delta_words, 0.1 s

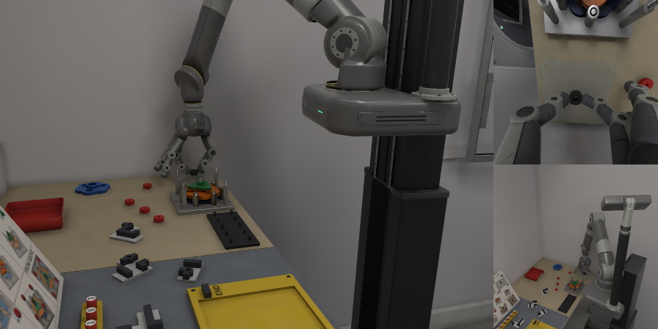R -158 418 1408, 1 100 -1, -96 0 -29, 19, tips 0 -23 175, 30 95 176, 0 20 177, -30 108 170. Base. Camera 467, 0 28 96, 100 -2 0

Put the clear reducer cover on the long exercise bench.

R down 18 near 1 tipaway 0 close 15t500517493i500500500m500473488r500500500 B500500500
